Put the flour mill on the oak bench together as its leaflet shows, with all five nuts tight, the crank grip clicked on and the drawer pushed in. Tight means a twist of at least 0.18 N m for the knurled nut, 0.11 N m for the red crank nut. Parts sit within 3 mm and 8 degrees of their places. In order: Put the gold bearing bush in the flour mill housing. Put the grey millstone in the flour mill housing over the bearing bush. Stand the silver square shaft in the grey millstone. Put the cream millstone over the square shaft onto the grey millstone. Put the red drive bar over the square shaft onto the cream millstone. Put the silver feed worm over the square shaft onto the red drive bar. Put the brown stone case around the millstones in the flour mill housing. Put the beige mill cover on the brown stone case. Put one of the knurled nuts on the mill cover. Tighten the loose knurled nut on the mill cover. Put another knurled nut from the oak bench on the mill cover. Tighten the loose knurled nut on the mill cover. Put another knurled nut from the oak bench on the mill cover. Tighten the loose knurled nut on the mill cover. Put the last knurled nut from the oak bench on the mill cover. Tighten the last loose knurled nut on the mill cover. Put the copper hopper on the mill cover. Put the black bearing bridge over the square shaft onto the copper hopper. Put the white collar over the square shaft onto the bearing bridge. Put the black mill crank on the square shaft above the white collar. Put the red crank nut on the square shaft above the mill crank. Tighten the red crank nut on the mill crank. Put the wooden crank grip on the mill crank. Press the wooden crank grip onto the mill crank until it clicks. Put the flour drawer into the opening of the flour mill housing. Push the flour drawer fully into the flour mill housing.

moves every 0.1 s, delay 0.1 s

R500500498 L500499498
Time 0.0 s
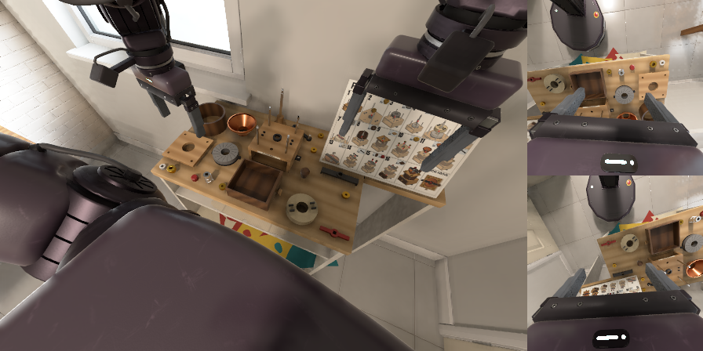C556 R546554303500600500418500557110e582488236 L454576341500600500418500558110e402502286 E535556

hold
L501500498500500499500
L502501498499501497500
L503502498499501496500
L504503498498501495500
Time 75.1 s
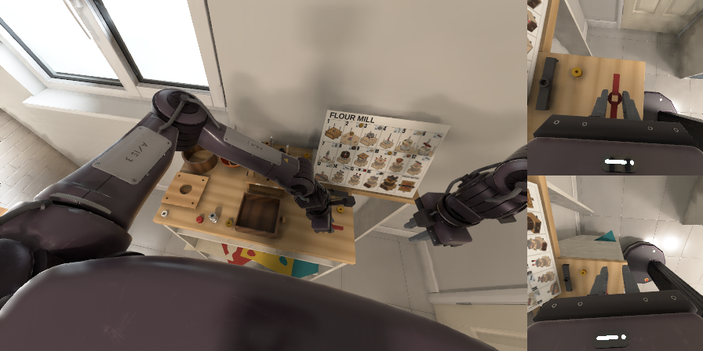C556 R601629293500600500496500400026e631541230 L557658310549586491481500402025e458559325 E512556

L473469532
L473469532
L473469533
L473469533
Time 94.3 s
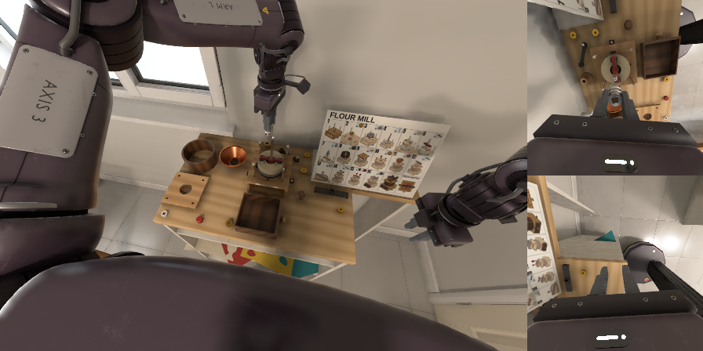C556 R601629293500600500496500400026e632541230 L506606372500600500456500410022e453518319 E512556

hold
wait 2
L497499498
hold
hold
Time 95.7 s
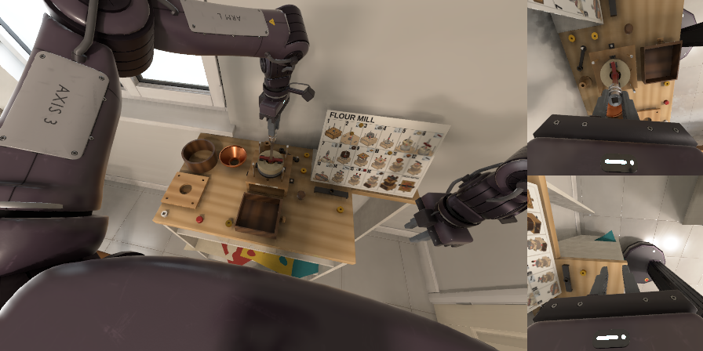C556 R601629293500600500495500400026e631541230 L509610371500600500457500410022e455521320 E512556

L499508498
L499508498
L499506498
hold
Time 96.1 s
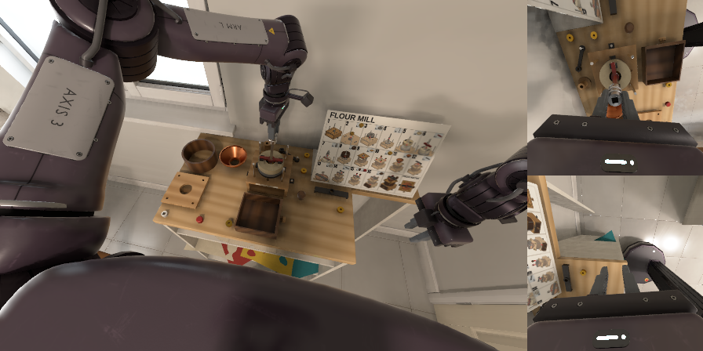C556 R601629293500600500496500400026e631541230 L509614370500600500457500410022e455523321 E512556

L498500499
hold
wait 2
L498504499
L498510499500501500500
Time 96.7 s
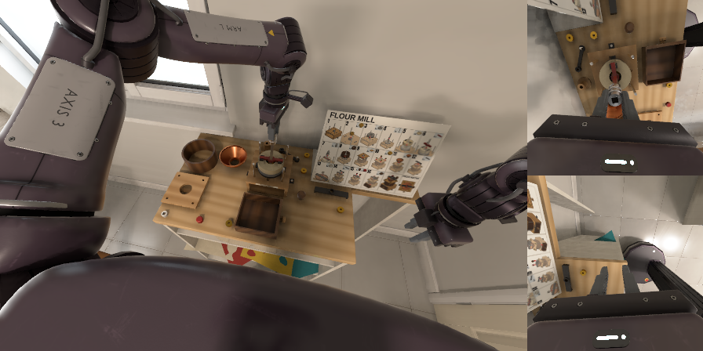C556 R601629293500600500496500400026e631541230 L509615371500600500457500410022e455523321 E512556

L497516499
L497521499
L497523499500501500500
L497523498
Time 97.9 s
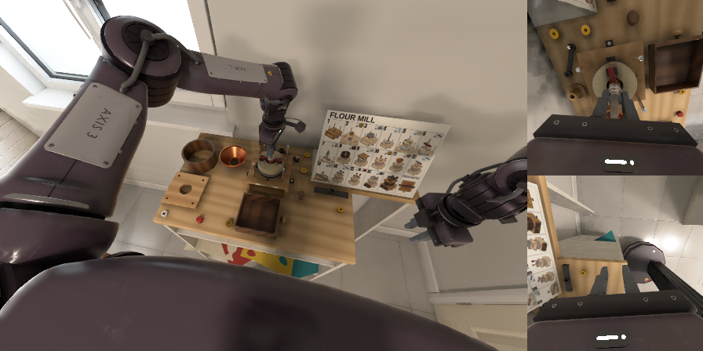C556 R601629293500600500496500400026e631541229 L508637370500600500455500411022e457535324 E512556

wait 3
L499500499500500500514
L499500499500500500512
hold
hold
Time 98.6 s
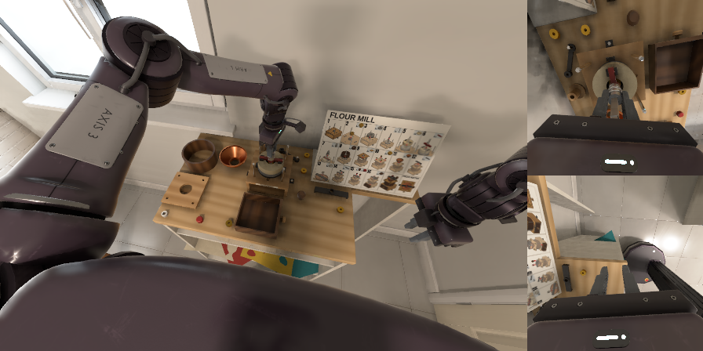C556 R601629293500600500496500400026e631541230 L508637371499600500455500411022e457535325 E512556

hold
hold
L498496498
L498490498
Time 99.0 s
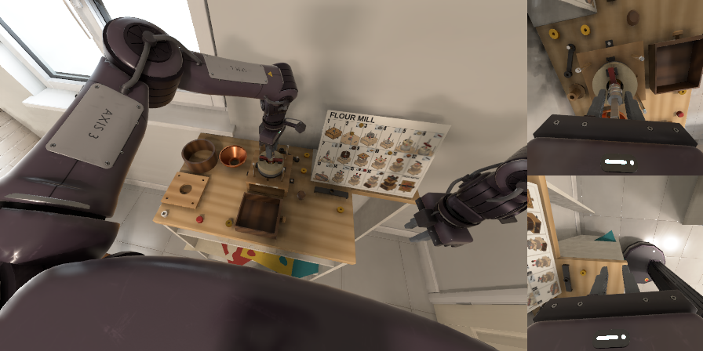C556 R601629293500600500496500400026e631541230 L508637371499600500455500411034e457535324 E512556

L499482499
L499475499
L498467499
L498458499
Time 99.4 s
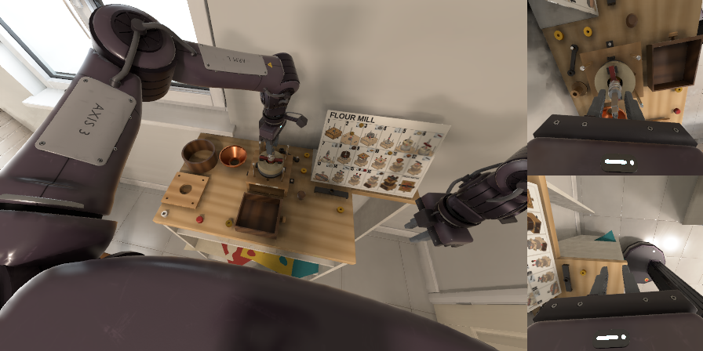C556 R601629293500600500496500400026e631541229 L509630370500600500455500411034e456531324 E512556

L491459499
L478469500500498500500
L465485502500495499500
L456503504500493499500
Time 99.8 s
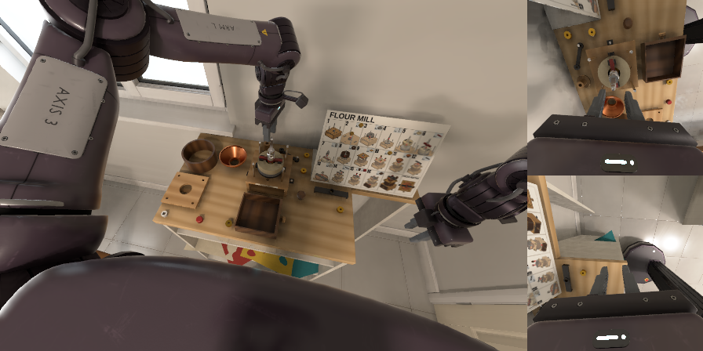C556 R601629293500600500495500400026e631541230 L502613371500600500457500410034e446521321 E512556

L452515504500492500494
L453520503500491501500
L455521503500490500500
L455521503500489500504e471518500
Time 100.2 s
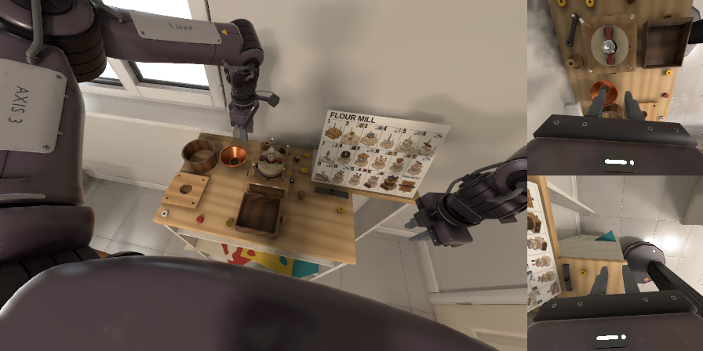C556 R601629293500600500496500400026e632541230 L485618373500600500468500405034e436523321 E512556

L454521502500489500500e472520499
L454521503500489500500
L454521503500489500500e477518496
L455521503500489500500e478521496
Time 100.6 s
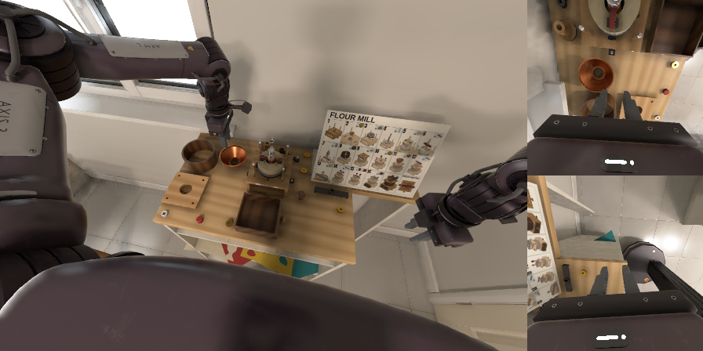C556 R601629293500600500496500400026e632541229 L465628375500600500484500401028e422530319 E512556

L455522503500490500500
L455522504500490500500
L458523503500491500500e487519496
L462524502500492500500e488520496
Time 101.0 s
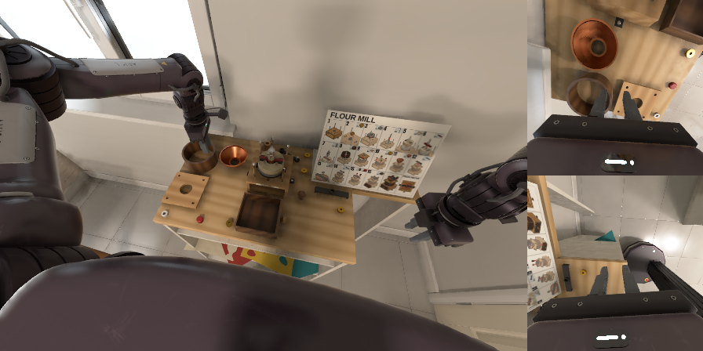C556 R601629293500600500496500400026e632541229 L445638376500600500501500400028e412538316 E512556

L469524501500494500500
L478522501501496500500
L487518500501497500500
L494512500
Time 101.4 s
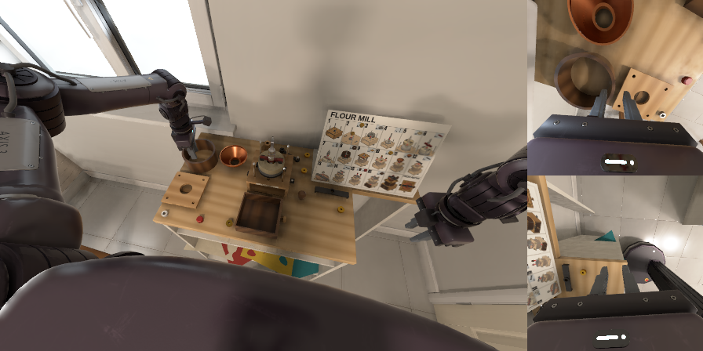C556 R601629293500600500496500400026e632541229 L432649378501600500510500401028e408545315 E512556

L499506499
hold
hold
hold
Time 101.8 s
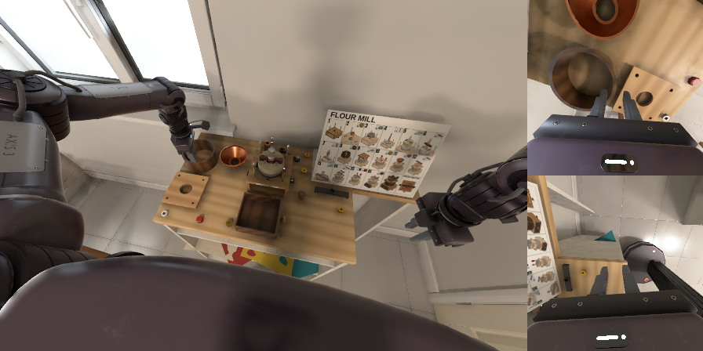C556 R601629293500600500496500400026e632541229 L430652378500600500511500401028e408547315 E512556

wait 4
L501499499
hold
hold
hold
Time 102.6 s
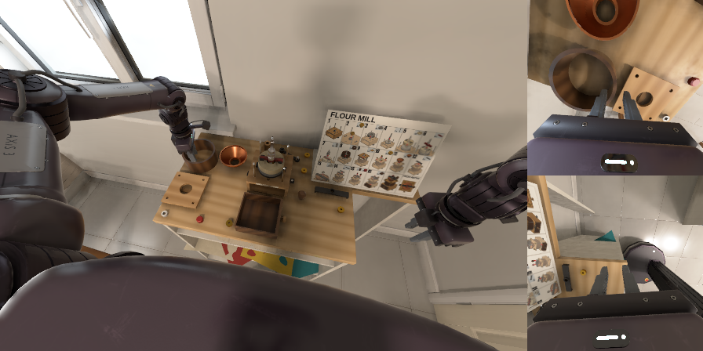C556 R601629293500600500496500400026e632541229 L430652378500600500511500401028e408547315 E512556

L500505499
L501511499
L501517499
L500520499
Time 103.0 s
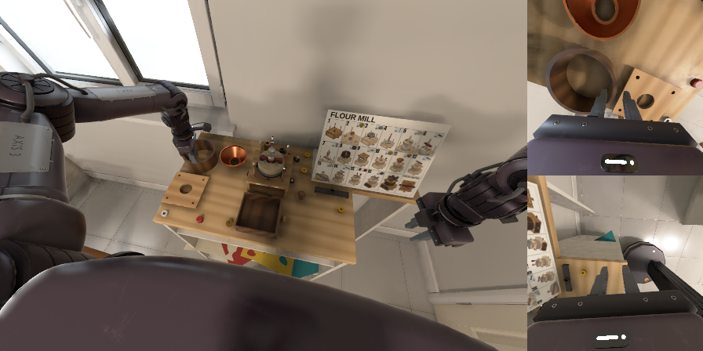C556 R601629293500600500496500400026e632541230 L431656378500600500511500401028e409548316 E512556

L499519499
L500515499
L500509499
L500505498
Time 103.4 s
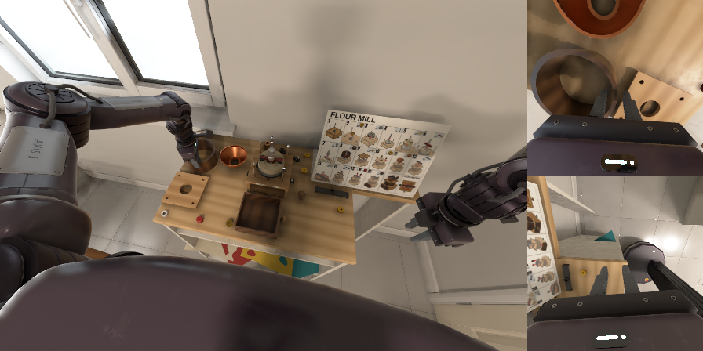C556 R601629293500600500496500400026e632541229 L431664378500600500511500401028e412553317 E512556

hold
hold
L500499499500500500472
hold
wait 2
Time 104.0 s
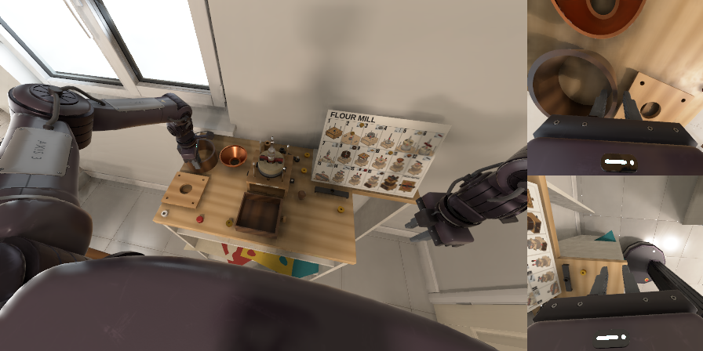C556 R601629293500600500496500400026e632541229 L431665378500600500511500401028e412554317 E512556

hold
hold
hold
hold
hold
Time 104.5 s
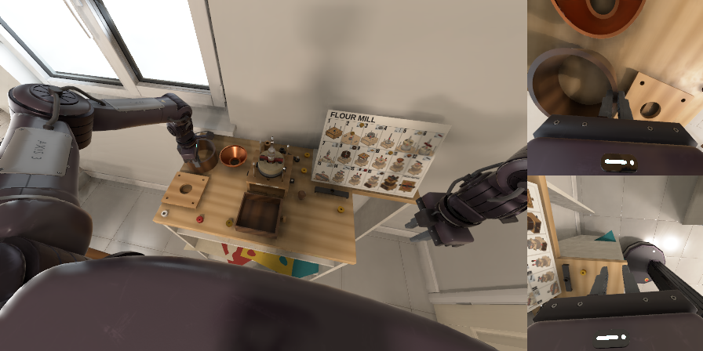C556 R601629293500600500496500400026e632541229 L431665378500600500511500401008e412554317 E512556

hold
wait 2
L499493499
L500484499
L502471499
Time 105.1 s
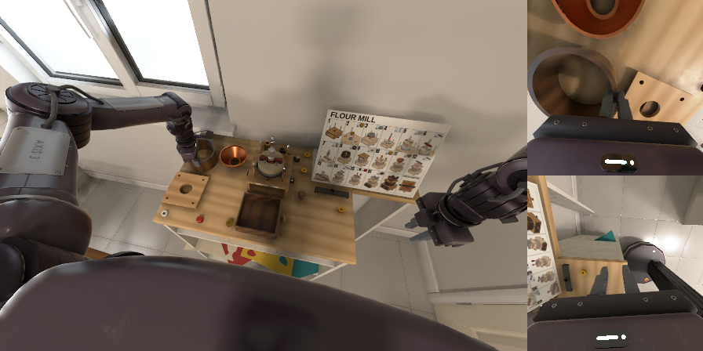C556 R601629293500600500496500400026e632541229 L431662378500600500511500401008e411552317 E512556

L504459497
L509453495
L516452493
L524454492500501500500
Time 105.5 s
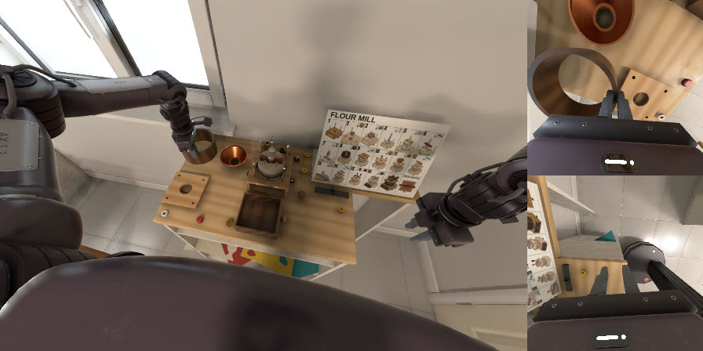C556 R601629293500600500496500400026e632541229 L434645377500600500511500401008e408545315 E512556

L529457490
L534461489
L538466487500501500500
L541469486e516483506
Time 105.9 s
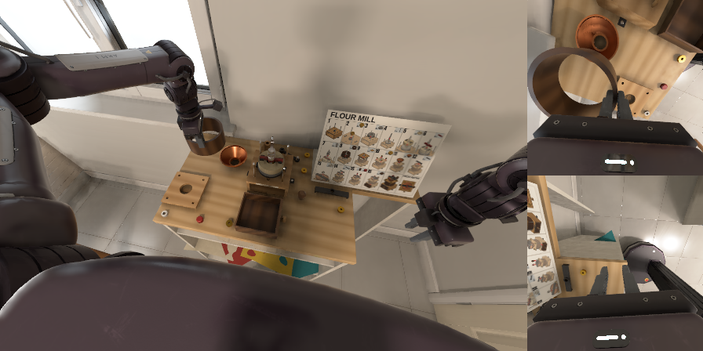C556 R601629293500600500496500400026e632541229 L448627373500600500511500401008e407537313 E512556

L541470486500501500500e521477506
L541470486500501500500e524474505
L542471485e525476504
L542471485500501500500e527476503
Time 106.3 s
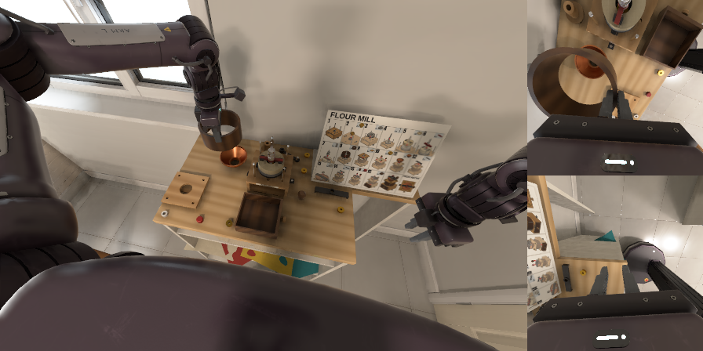C556 R601629293500600500496500400026e632541229 L466614367500600500509500400008e415527315 E512556

L541471486e528476501
L540470487501501499500e530475499
L540471486e531477498
L541472485500501500500e534479497
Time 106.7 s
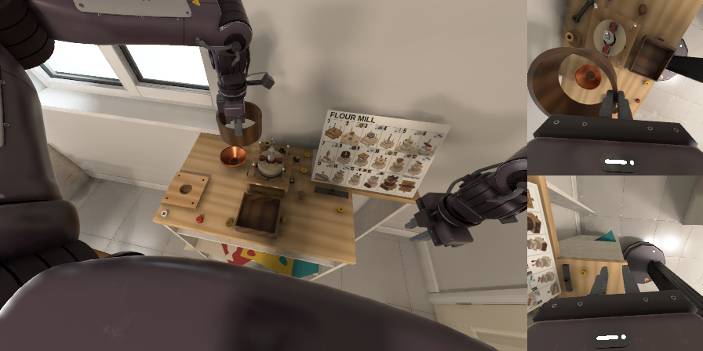C556 R601629293500600500496500400026e632541230 L487600361500600500508500400008e429514315 E512556

L542474485e536480495
L541481486e535488497
L538491487e531497501
L526507491
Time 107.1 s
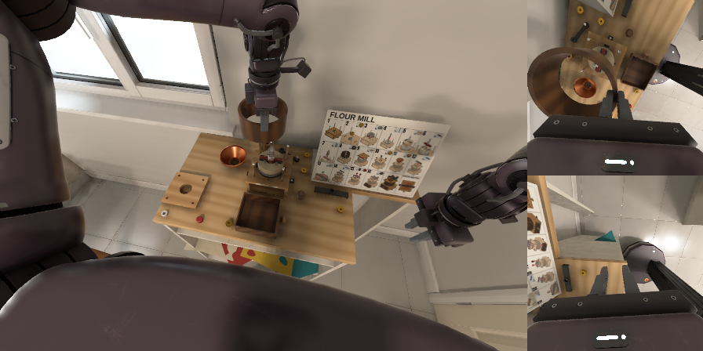C556 R601629293500600500496500400026e631541230 L504592355500600499507500400008e440508314 E512556

L513518495501501499500
L503518498
L498511499
L497504498500500500500
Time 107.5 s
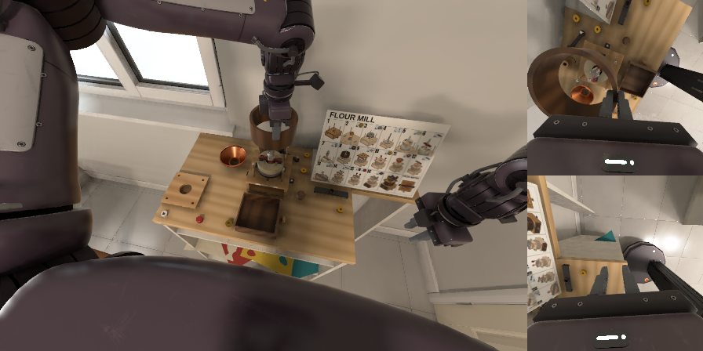C556 R601629293500600500496500400026e631541230 L510599354500600500506500400008e446511316 E512556

L499500498
hold
L499499499501500500500
hold
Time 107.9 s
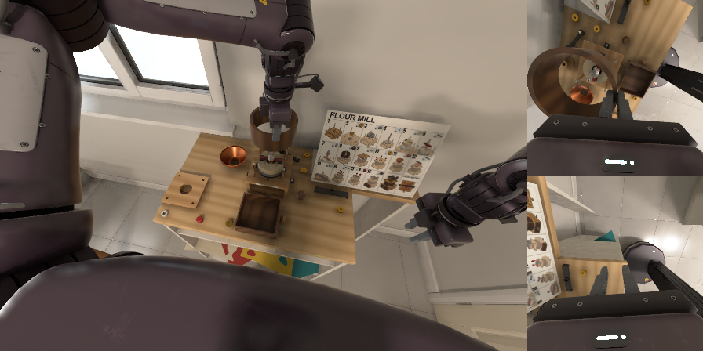C556 R601629293500600500496500400026e631541230 L510600354500600500506500400008e446511316 E512556

hold
hold
hold
hold
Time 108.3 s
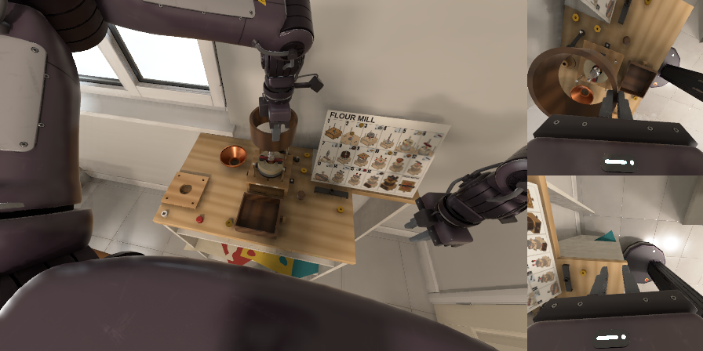C556 R601629293500600500496500400026e632541230 L510600354500600500506500400008e446511316 E512556

hold
hold
L498500499
L497500499
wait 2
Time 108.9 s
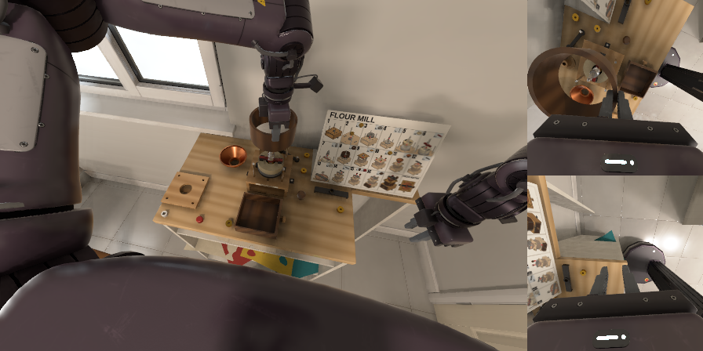C556 R601629293500600500496500400026e632541230 L509600354500600500506500400008e446511316 E512556

hold
L499505499
L498513499
L498521499
L498527500
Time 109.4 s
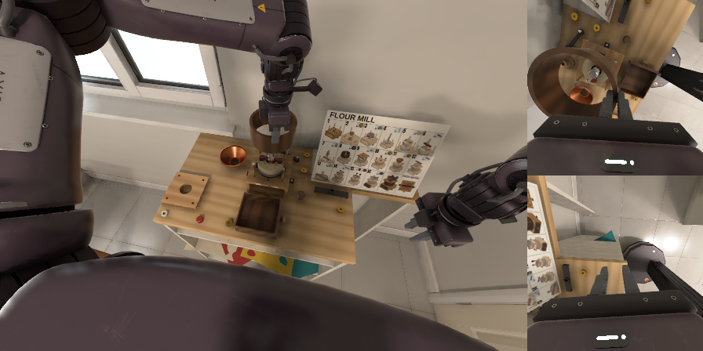C556 R601629293500600500496500400026e631541230 L509604354500600500506500400008e446514318 E512556

L498530499
L499529499
L499525499501500499500
L498521498
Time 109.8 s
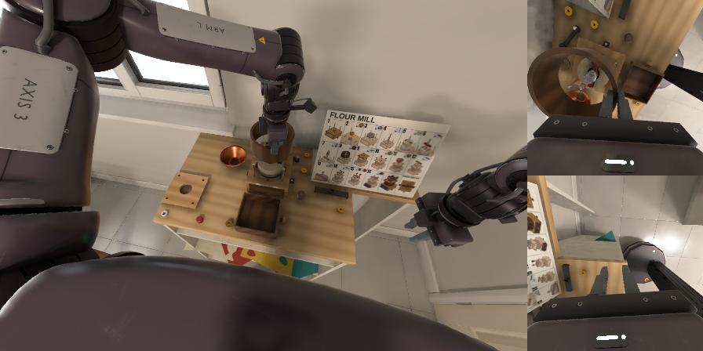C556 R601629293500600500496500400026e632541230 L509616354500600500506500400008e447520320 E512556

L498516498
L498511499
L499507500
L499505499
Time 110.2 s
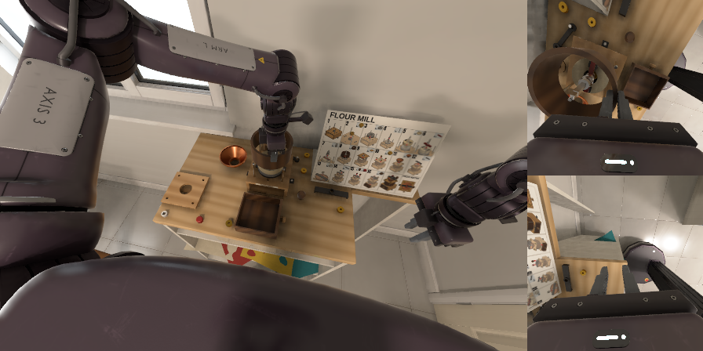C556 R601629293500600500496500400026e632541230 L509624353501600500507500400008e447524322 E512556

hold
hold
hold
hold
hold
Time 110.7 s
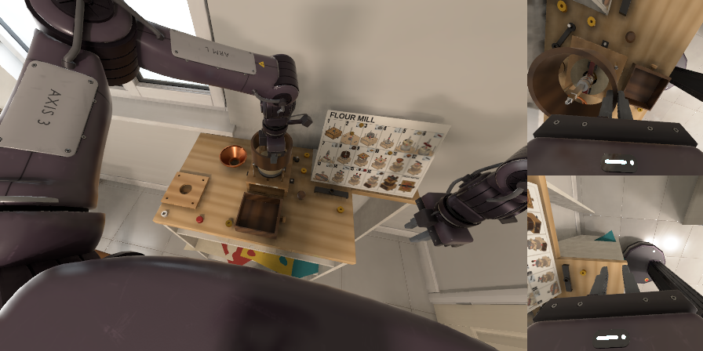C556 R601629293500600500496500400026e632541230 L509626353501600500507500400008e447525322 E512556

hold
L499506499
L499513499
L499520499
L499524500
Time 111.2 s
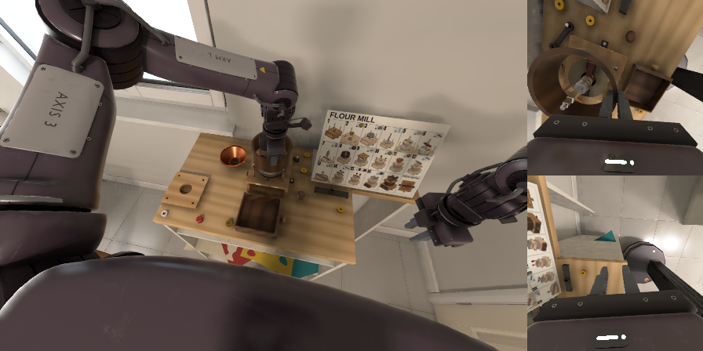C556 R601629293500600500496500400026e631541230 L509630354501600500507500400008e448526323 E512556

L498526499
L498525499
L499522499
L498517499
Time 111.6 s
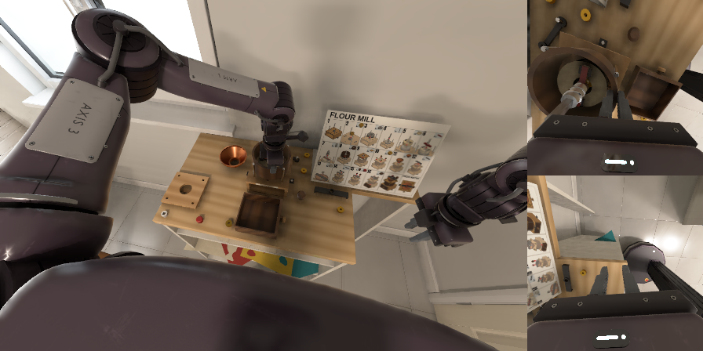C556 R601629293500600500496500400026e631541230 L509642353501600500506500400008e450533325 E512556

L498510499
L499506499
hold
hold
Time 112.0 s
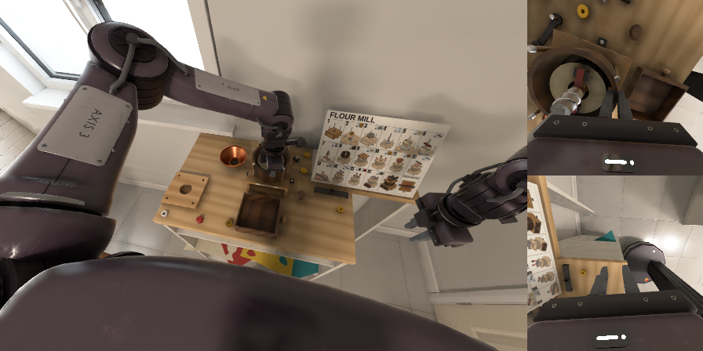C556 R601629293500600500496500400026e632541230 L509646354501600500507500400008e451537325 E512556

hold
hold
hold
L498500499500500500514
L498500499500500500506
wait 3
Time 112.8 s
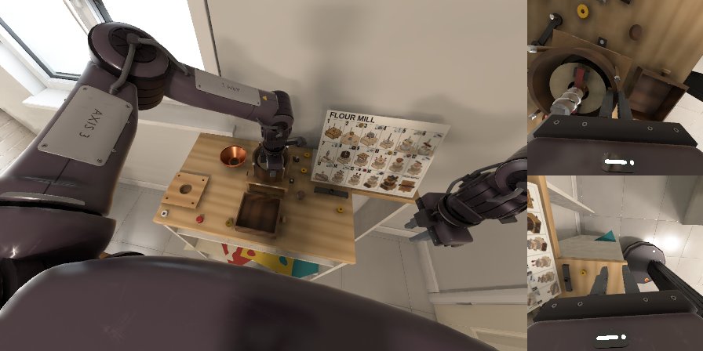C556 R601629293500600500496500400026e631541230 L509646354501600500506500400012e451537325 E512556

hold
L499496499
L500490499e503491498
L499481499e501486497
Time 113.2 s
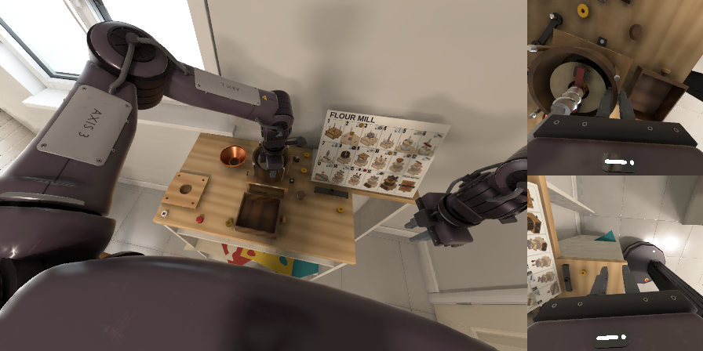C556 R601629293500600500496500400026e632541229 L509645354501600500507500400014e451535325 E512556

L498474498e497486497
L492472500500496499500
L484475501499490497500
L475483502498484496500
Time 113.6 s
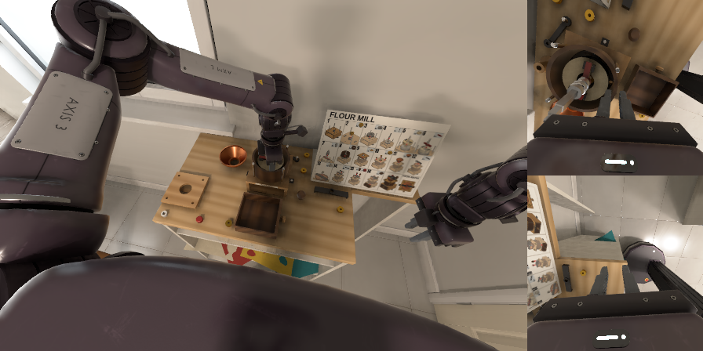C556 R601629293500600500496500400026e631541230 L507635354502600500511500401014e447530324 E512556

L469493503498479495500
L466500504497475494500
L467504504496474494500
L470506503496474495540
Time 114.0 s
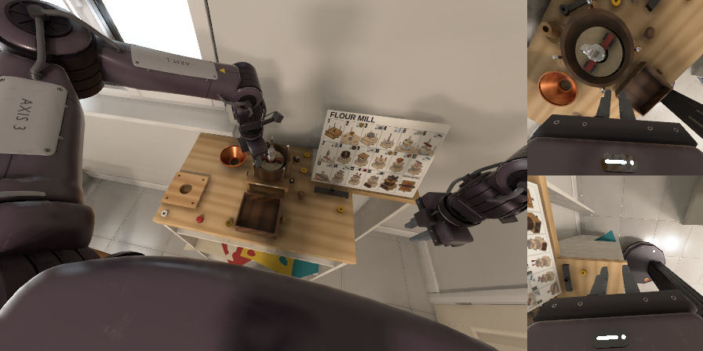C556 R601629293500600500496500400026e632541230 L494632356510599498544494410014e431530322 E512556

L472508502495474495540
L473508503494474494540
L473508503494475494540
L474508503493475495540
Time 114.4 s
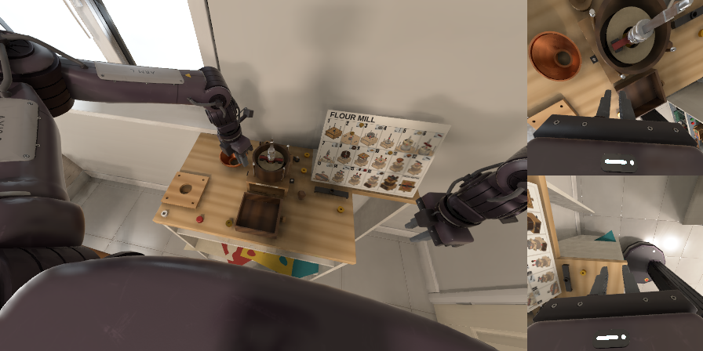C556 R601629293500600500496500400026e632541230 L482636357520598496574482436020e415536318 E512556

L475508502492475495539
L475507502492475495500e480509489
L475507502492475495500e483509489
L477506502491475495500e485510490
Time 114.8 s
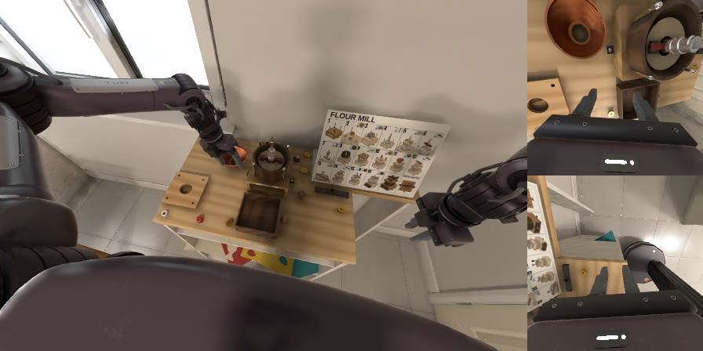C556 R601629293500600500495500400026e632541229 L471639359530595494591470472066e405541313 E512556

L477507502490475496500
L476507502490476496500
L476507503489476496500
L476507502488476496500
